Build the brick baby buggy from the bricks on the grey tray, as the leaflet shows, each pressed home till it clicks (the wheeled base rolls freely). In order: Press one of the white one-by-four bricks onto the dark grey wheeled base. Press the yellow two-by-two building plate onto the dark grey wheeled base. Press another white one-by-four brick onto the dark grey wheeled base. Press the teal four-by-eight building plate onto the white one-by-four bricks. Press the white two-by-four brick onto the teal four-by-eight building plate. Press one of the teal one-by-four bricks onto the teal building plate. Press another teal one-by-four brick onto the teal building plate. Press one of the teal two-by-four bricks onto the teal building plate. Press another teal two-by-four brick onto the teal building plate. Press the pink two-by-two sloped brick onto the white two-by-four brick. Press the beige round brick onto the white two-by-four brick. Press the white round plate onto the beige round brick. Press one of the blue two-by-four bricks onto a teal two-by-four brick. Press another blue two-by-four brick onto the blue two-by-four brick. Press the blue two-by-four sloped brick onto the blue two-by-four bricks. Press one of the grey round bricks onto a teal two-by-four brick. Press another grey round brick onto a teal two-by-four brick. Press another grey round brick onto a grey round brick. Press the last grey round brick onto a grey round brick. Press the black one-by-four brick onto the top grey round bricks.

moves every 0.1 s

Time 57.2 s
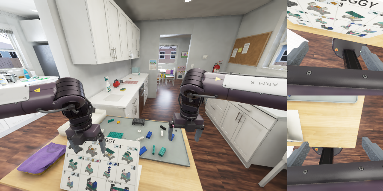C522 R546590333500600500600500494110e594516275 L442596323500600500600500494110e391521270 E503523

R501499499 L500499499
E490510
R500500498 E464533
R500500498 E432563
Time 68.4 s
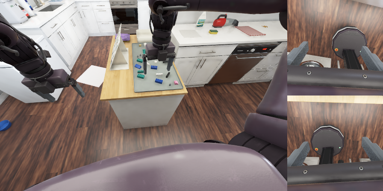C553 R518579347500600500598500520110e577505303 L420585310500600500598500520110e382510248 E488554

B492454537
B492451539
B492448542
B492446544
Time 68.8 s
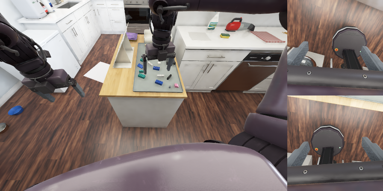C553 R518579347500600500598500520110e577505303 L420585311500600500598500520110e381510248 E488554

B491444545
B491441547
B491439549
B491437550
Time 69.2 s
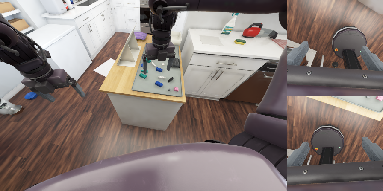C553 R517579347500600500598500520110e577505303 L420585311500600500598500520110e381510248 E488554

B490436552
B490434553
B490432554
B490431555
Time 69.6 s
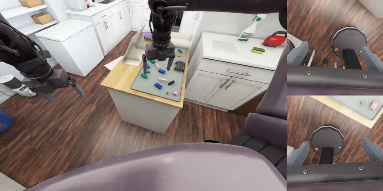C553 R517579347500600500598500520110e576505303 L420585311500600500598500520110e381510249 E488554

B490431556
B490431556
B490430556
B490429556
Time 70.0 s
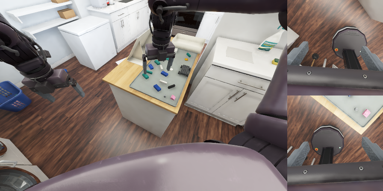C553 R517579347500600500598500520110e576505302 L420585311500600500598500520110e380510249 E488554

B490429556
B490430557
B490431556
B490431555
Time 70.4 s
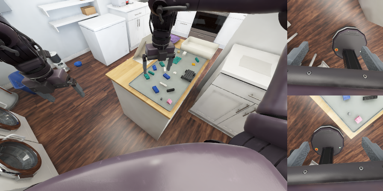C553 R517579347500600500598500520110e576505303 L419585311500600500598500520110e380510249 E488554

B490431555
B490432555
B490434553
B491436551
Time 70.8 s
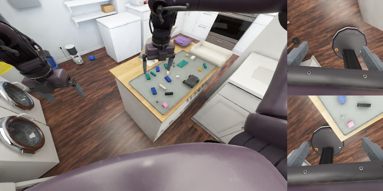C553 R517579347500600500598500520110e576505303 L419585311500600500598500520110e380510249 E488554

B491438550
B491439549
B491441547
B491444545
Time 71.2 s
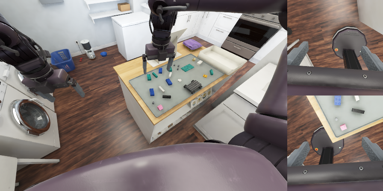C553 R517579347500600500598500520110e576505303 L419585311500600500598500520110e381510248 E488554

B492446543
B492448542
B492452540
B492455537
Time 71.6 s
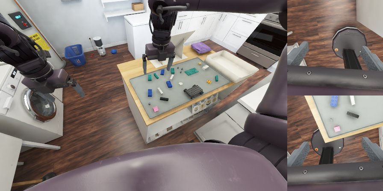C553 R517579347500600500598500520110e576505303 L419585311500600500598500520110e381510248 E488554

B493457534
B494460531
B494464529
B494468526
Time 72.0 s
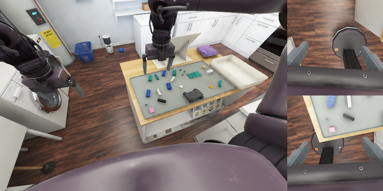C553 R517579347500600500598500520110e577505303 L419585311500600500598500520110e381510247 E488554

B495471524
B496474521
B496478518
B496482514
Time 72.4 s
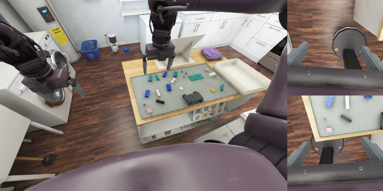C553 R517579347500600500598500520110e577505303 L419585310500600500598500520110e382510246 E488554

B497486511
B498490509
B499494506
B500497502
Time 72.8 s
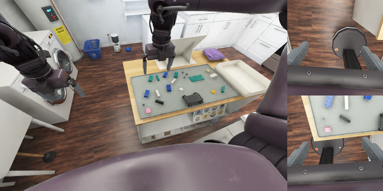C553 R517579347500600500598500520110e578505304 L419585310500600500598500520110e383510246 E488554

hold
hold
hold
hold
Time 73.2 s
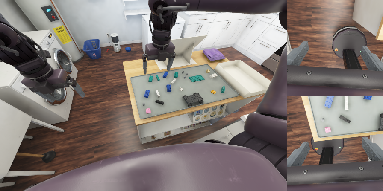C553 R517579346500600500598500520110e578505304 L420585310500600500598500520110e384510246 E488554

hold
hold
hold
B500498500
B502493499
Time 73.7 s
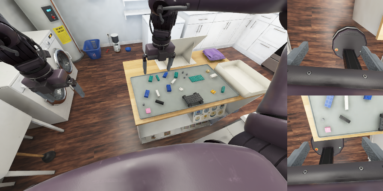C553 R517579347500600500598500520110e579505304 L420585310500600500598500520110e384510246 E488554

B504484499
B507474498
B509465497
B510458496
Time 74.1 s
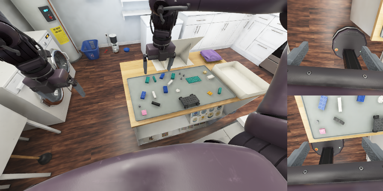C553 R518579347500600500598500520110e580505304 L421585311501600500598500520110e386510247 E488554

B511452496
B513446496
B515442495
B515439495
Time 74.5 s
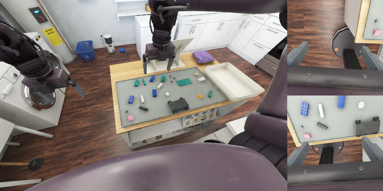C553 R518579347500600500598500520110e579505304 L420585311500600500598500520110e384510246 E488554

B515437494
B516436494
B516437495
B515439495
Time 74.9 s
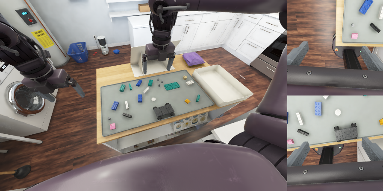C553 R517579346500600500598500520110e578505304 L419585310500600500598500520110e383510246 E488554

B514443495
B513448495
B511453496
B510460497
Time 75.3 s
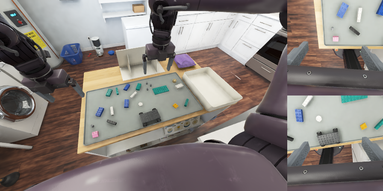C553 R517579346500600500598500520110e578505303 L419585310500600500598500520110e383510245 E488554

B508468498
B506476498
B504484498
hold
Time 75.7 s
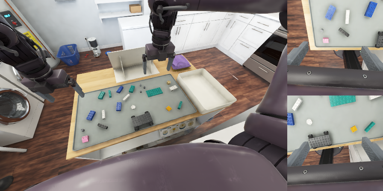C553 R517579346500600500598500520110e577505303 L419585310500600500598500520110e382510245 E488554

hold
hold
hold
hold
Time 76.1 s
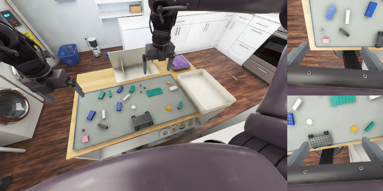C553 R518579346500600500598500520110e579505304 L420585310500600500598500520110e384510246 E488554

hold
hold
hold
hold
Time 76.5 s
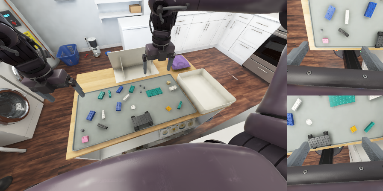C553 R517579346500600500598500520110e578505304 L419585310500600500598500520110e383510246 E488554

hold
R501503499e497504501 L501503499e501503503
R501511499e497512501 L501510499e501511503
R501518499e498519502 L501518499e501518503
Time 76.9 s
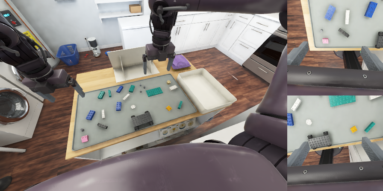C553 R517579347500600500598500520110e578505304 L420585311500600500598500520110e384510246 E488554

R501523499e498523503 L501523499e500521503
R501524499e499523503 L500524499e500522503
R501522499e498521502 L500522499e501521503
R501520499e498520501 L501520499e501520503
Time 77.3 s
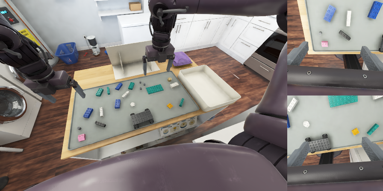C553 R518581347500600500598500520110e579506304 L419587310500600500598500520110e383511246 E488554

R501519498e498520501 L501519498e501519503
R501518499e498520501 L501518499e501518502
R500517499e497520501 L501517499e502518502
R500513499e496518500 L501513499e503517502
